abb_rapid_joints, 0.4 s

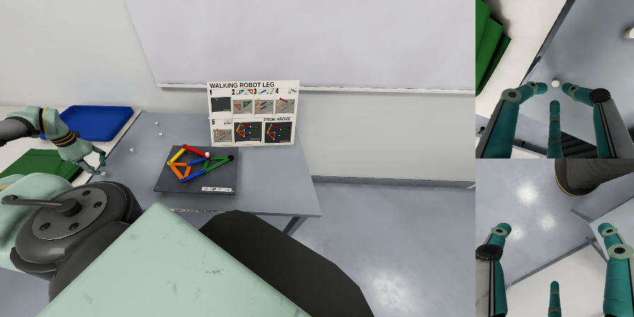R joints 116 59 -82 114 -122 144 128, 384 -302 349, 0 0 -100, 56 83 0, 142, tips 0 -82 147, 71 41 147, -71 41 147. L joints 80 114 -104 76 -103 81 -59, 104 753 55, 0 0 -100, 100 7 0, 28, tips 0 22 147, 19 -11 146, -19 -11 147. Torso joints 353. Base. Head 33 50. Camera 88 44 583, 54 35 -76, 54 -84 0
T_ROB_R: MoveAbsJ [115.6,58.6,-81.9,113.5,-121.6,144.2,127.7], vmax, fine, tool0;
T_ROB_R: g_MoveTo 142.1;
T_ROB_R: Set_thumb [0.0,-81.8,146.7];
T_ROB_R: Set_index [70.7,40.8,146.7];
T_ROB_R: Set_middle [-70.7,40.8,146.7];
T_ROB_L: MoveAbsJ [80.4,113.7,-104.2,76.4,-103.3,81.2,-58.8], vmax, fine, tool0;
T_ROB_L: g_MoveTo 28.4;
T_ROB_L: Set_thumb [0.0,22.1,146.7];
T_ROB_L: Set_index [19.2,-10.9,146.4];
T_ROB_L: Set_middle [-19.5,-11.1,146.7];
Set_torso [352.6];
Set_base [0.0,0.0,0.0];
Set_head [32.8,49.6];

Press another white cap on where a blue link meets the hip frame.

T_ROB_L: MoveAbsJ [81.6,112.9,-106.9,75.7,-102.5,79.2,-58.1], vmax, fine, tool0;
T_ROB_L: Set_thumb [0.0,21.8,146.8];
T_ROB_L: Set_index [19.5,-11.0,146.6];
T_ROB_L: Set_middle [-18.8,-11.5,147.0];
Set_base [0.1,-0.2,0.0];
